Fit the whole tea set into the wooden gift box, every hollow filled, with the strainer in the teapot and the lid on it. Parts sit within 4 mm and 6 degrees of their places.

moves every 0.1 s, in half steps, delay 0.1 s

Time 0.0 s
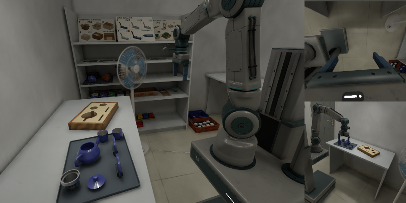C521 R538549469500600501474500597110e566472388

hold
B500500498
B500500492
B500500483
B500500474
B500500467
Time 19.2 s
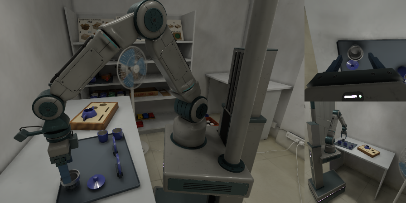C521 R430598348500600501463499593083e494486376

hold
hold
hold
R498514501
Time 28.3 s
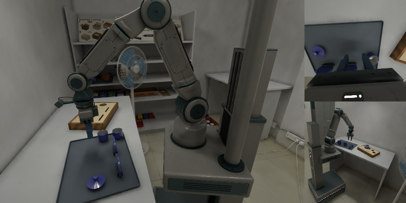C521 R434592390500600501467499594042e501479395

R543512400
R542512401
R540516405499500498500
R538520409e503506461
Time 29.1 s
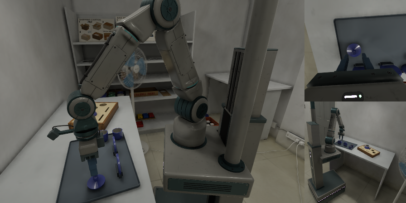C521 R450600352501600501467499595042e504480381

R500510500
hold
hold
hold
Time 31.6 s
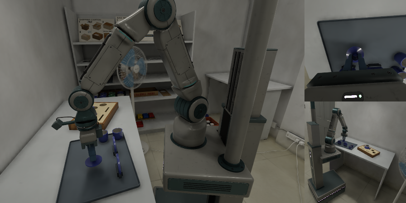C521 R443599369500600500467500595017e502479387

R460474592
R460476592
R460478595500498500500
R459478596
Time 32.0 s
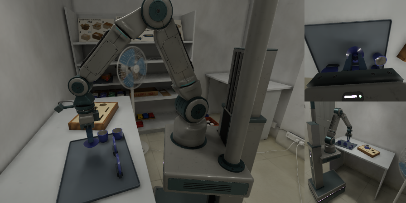C521 R434593389500600500467500594017e501479394

R460478598
R461480596
R461480599
R461482599
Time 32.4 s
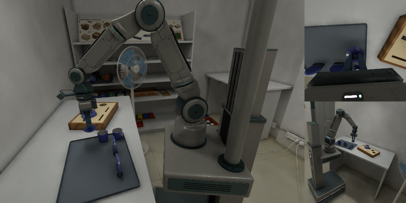C521 R426589410500600500466500594017e497480401

R460482598
R459482596
R460482595
R460484595
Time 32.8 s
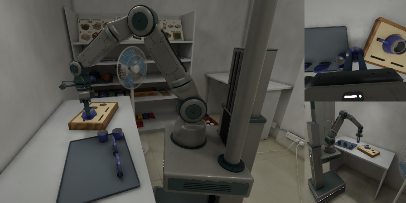C521 R417585431500600500466500594017e491483408

R460486595501498502500
R459488596e459534535
R461490596
R462496591500500500500
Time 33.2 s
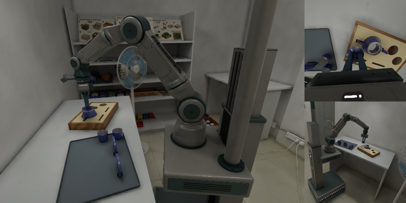C521 R408582452500600500465500594017e483490416

R467506581
R476516555
R487520527
R495516510
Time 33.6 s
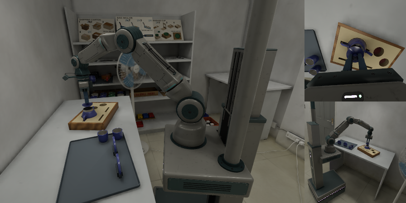C521 R402584467500600500466500594017e475498425

R497512503
hold
R500502500
hold
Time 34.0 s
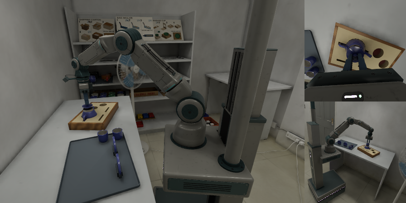C521 R401586467500600500466500594017e473500426

hold
R500506500
R503514500503500500500
R501518502
R500514500
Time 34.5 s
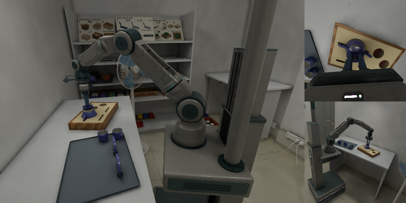C521 R401588467500600501466499594017e473500426

R500510500
R500508500
hold
hold
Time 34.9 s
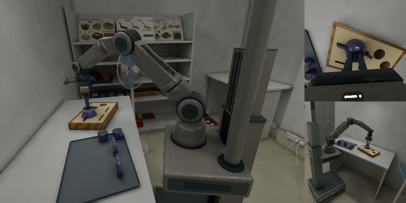C521 R401590468499600502466498594017e473501426

R500502500500500500517
hold
hold
hold
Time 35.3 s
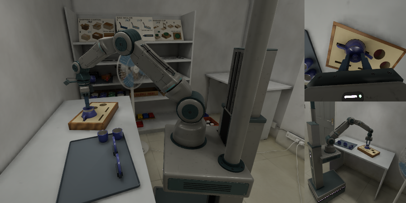C521 R401590468499600502465498594034e473501426

R500496500
R500478500
R505458496
R518456474499504498500
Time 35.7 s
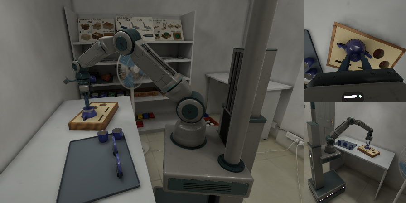C521 R401587467499600502466498594034e473500426

R532470449499510498500
R546488431499518498500
R557500422499522498540
R560510417499524498500
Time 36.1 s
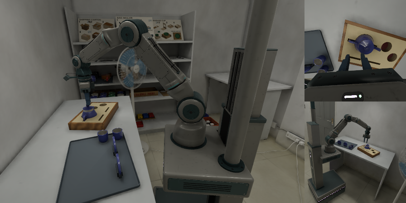C521 R409582456500600501475499597034e480492420

R559516415499526498500
R559520415500526500500
R558522414500524500500
R558526414499524498500
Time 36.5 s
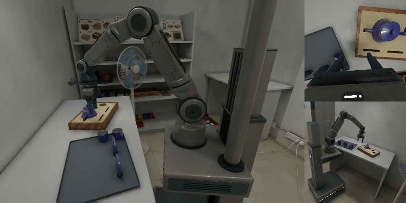C521 R422586437500600501494499600074e491484410

R556530418500524497500
R554534425499522498500
R548536433500516500500
R532536454500508500500
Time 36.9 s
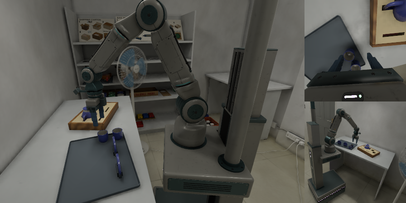C521 R434593420501600500511500599074e498479404

R516532476
R506522492
R502512499
hold
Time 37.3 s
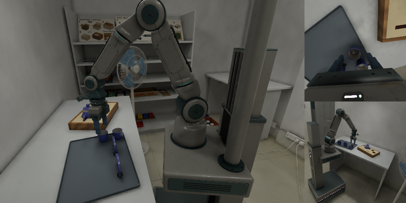C521 R438599415501600500513499599074e498479401

hold
R500500500
hold
R499502498
R502514496500502500500
R503526492
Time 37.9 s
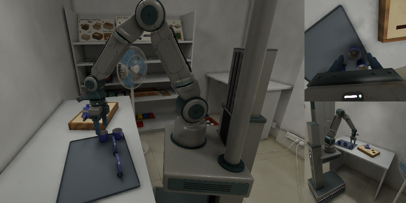C521 R437600415501600500513500599074e498480401

R503528495500502500500
R500522497
R500516500
R500510500
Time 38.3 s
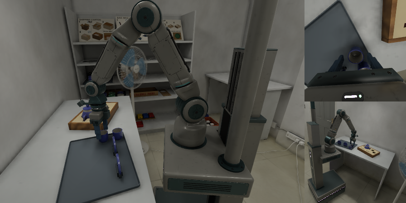C521 R438605413501600500514500599074e495481401

hold
hold
R500500500500500500460
R500500500500500500460
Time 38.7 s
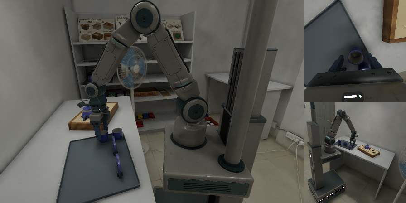C521 R438606413501600500514500599073e494482401

R500500500500500500460
R500500500500500500490
R501500502500500500490
R501500502500500500490
hold
R500500500
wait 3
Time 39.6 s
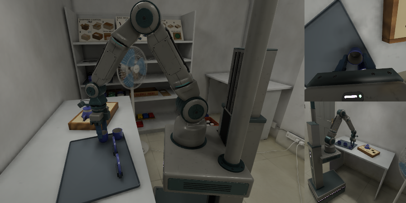C521 R438606414501600501514499599049e494482401

R498476504
R495452512
R487438537
R481440564498500501500
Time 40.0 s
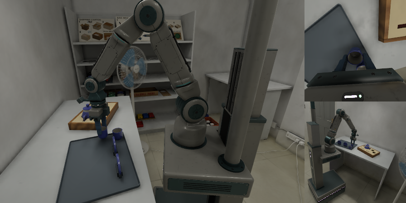C521 R437599416500600501514499599049e497480401

R477452583
R473466594e484508521
R471478596
R471486596
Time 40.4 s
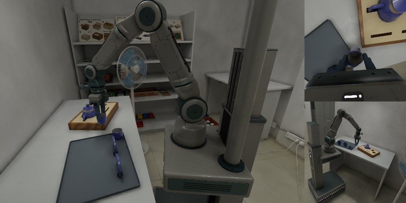C521 R432590434500600500514500599049e498480406

R473490600
R473492600
R471494599
R471494599
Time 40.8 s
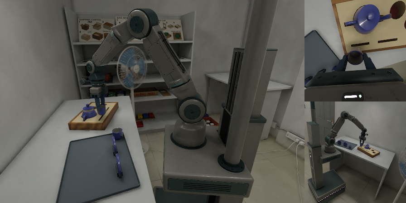C521 R426587455500600500514500599049e490484414

R471494601
R471496604
R470500603
R470502600
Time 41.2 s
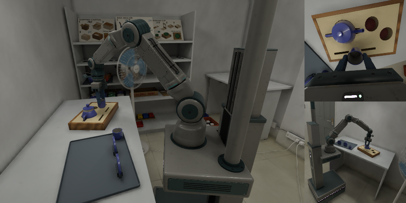C521 R419587477500600500514500599049e482492425

R471504599
R473506597
R475512590
R481518579
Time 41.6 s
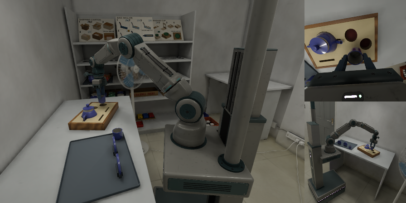C521 R413588499501600500514500599049e474505439

R487524553
R494526526
R497520508
R498512501
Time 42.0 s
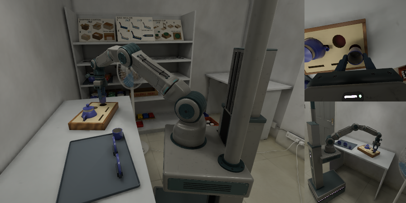C521 R411593509500600500514500599049e471516448

hold
hold
hold
hold
R500508497502502499500
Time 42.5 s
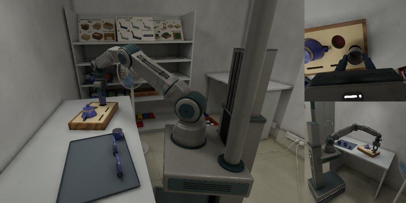C521 R410594508500600500514500599049e470516448

R499516496
R499520498
R501520502
R501524502
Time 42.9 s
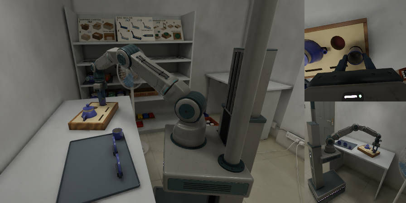C521 R410597508501600501515499599049e470517448

R500526500
R500526500
R500522500
R500516500
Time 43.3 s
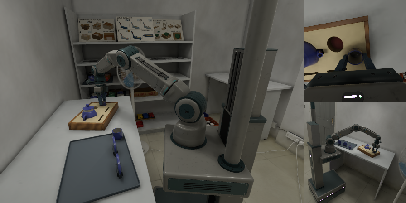C521 R410603508501600500515499599049e469519449

R500510500
hold
hold
R500500500
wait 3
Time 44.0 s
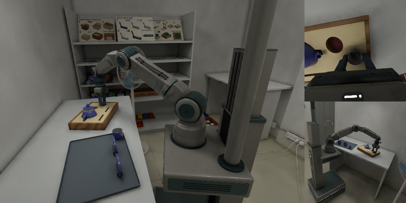C521 R410604508501600500515499599049e469519449

R500500500500500500514
R500500500500500500513
hold
hold
R500492500
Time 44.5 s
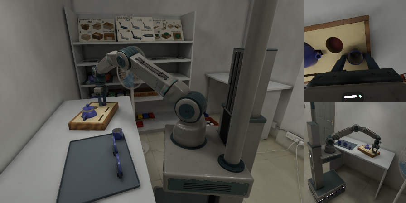C521 R410604508501600500515500599062e469519449

R500474500
R505460490
R517458464
R529464438
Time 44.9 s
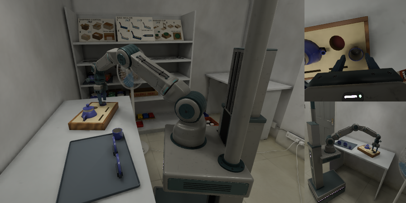C521 R411598507501600500515499599062e470517448

R539472419
R545480408500502500512
R544486404
R543492405
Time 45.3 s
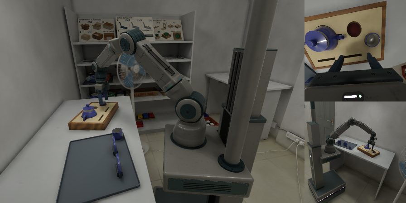C521 R420593489500600501516499599074e477501436

R545496406499502498500
R550498405
R550498405
R548498406499502498500
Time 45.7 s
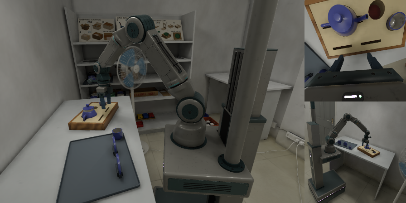C521 R430592468500600501517499599074e486488423

R547498404
R547498404500502500500
R548498406
R548500406499502498500
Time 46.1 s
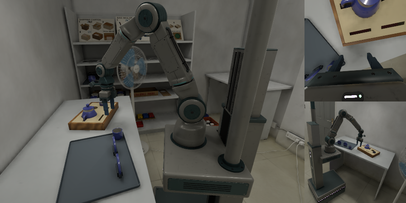C521 R440592447500600501518499598074e498480413

R547504407
R545510408
R544514413
R538520428500502500500
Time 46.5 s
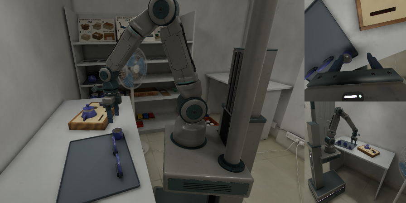C521 R451593427500600501519499598074e509475407

R525524455
R511524480
R502518493
R499512498
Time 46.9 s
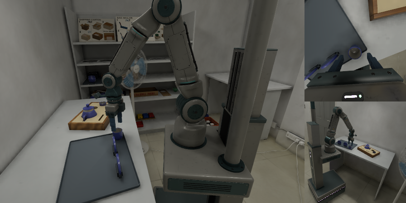C521 R455598419500600501520499598074e512474404

hold
hold
hold
R499514498
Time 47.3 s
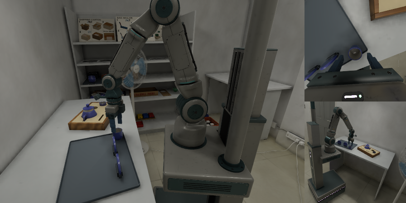C521 R455599419500600501520499598074e510475404

R499528498
R497530500
R500522500498498501500
R500514500
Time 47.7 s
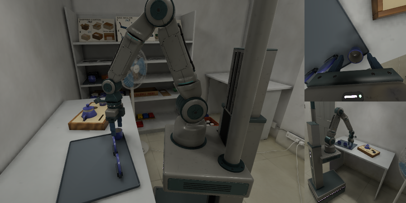C521 R454604418500600501519499598074e506476404

R500510500500500500500
hold
hold
R500498500500500500460
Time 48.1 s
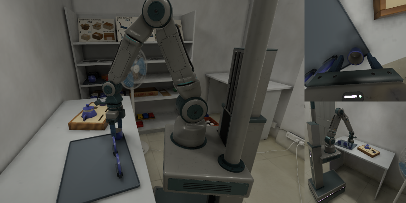C521 R455606418500600500519500598074e504477404

R500500500500500500460
R500500500500500500460
R500500500500500500490
R501500502500500500490
R501500502500500500490
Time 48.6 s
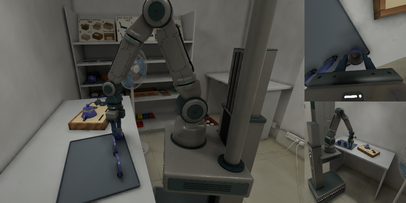C521 R455606418500600500519500598048e504477404

hold
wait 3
R495480507
R487460516
R473450539500502500500
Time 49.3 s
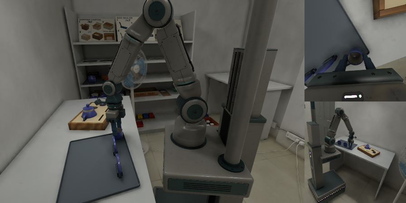C521 R454604419500600500519500598048e505477405

R457448561
R446450572500502497500
R445454574502504499500
R443460575
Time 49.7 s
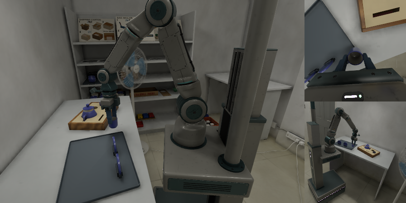C521 R446593430501600500520500598048e506476407

R443464578500504500500e461518515
R441464579e455522518
R443464578501504502500
R444464579501504502500
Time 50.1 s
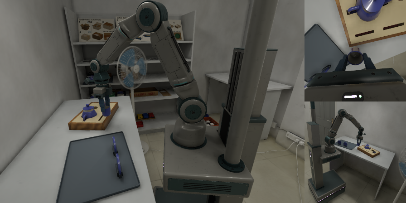C521 R433585447502600500523500597048e497480411

R441466579
R440466581500504500500
R440466581
R441466579500504503500
